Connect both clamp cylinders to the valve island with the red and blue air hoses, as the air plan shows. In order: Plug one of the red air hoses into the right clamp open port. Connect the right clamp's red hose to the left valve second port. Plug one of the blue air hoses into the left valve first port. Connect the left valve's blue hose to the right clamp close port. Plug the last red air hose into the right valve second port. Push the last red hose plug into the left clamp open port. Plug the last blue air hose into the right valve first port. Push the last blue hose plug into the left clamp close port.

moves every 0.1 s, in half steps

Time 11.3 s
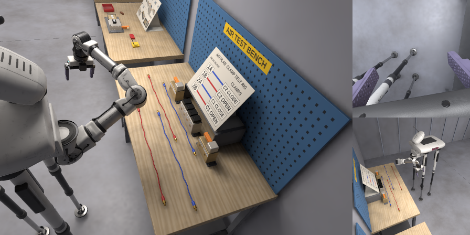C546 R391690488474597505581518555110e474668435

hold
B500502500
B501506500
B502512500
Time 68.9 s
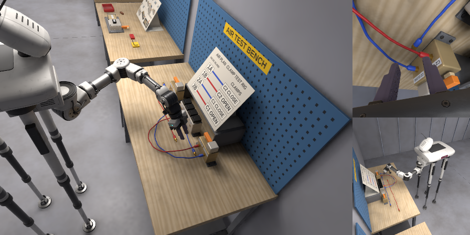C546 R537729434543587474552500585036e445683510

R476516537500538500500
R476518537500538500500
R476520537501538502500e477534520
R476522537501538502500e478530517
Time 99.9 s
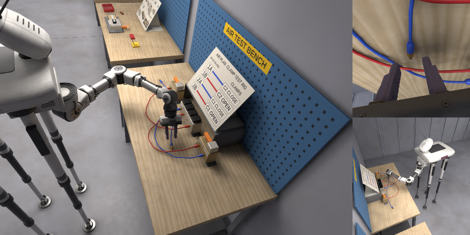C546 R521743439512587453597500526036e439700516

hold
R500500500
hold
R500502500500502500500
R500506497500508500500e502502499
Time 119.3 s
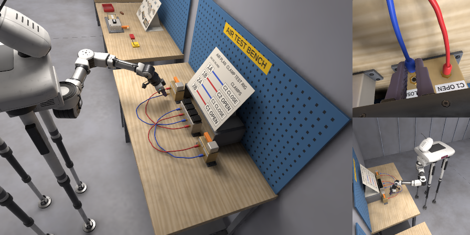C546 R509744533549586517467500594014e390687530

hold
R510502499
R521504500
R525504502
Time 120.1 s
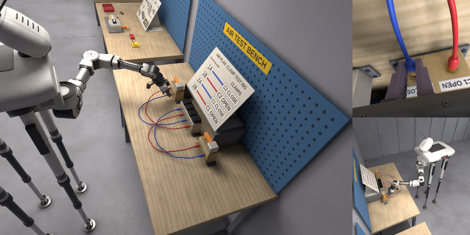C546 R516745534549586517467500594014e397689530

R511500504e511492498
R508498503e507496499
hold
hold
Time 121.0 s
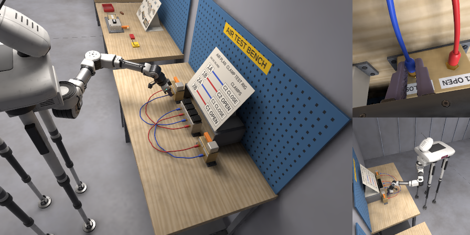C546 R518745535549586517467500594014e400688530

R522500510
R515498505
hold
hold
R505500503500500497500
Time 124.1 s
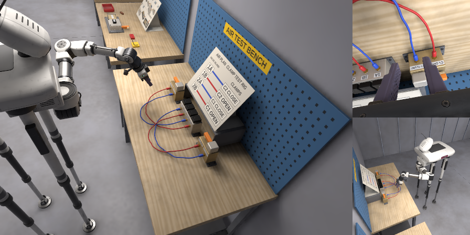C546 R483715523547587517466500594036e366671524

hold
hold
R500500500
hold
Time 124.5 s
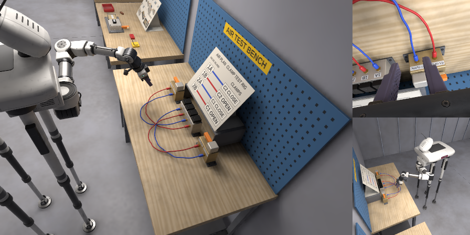C546 R483715523547587516466501594036e366671524

hold
hold
hold
hold
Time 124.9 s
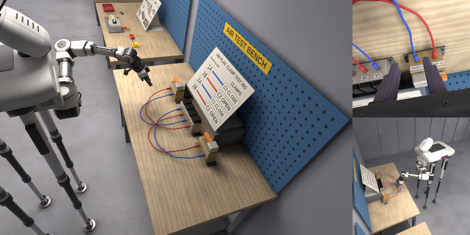C546 R483715523547587516466501594036e366671524

done
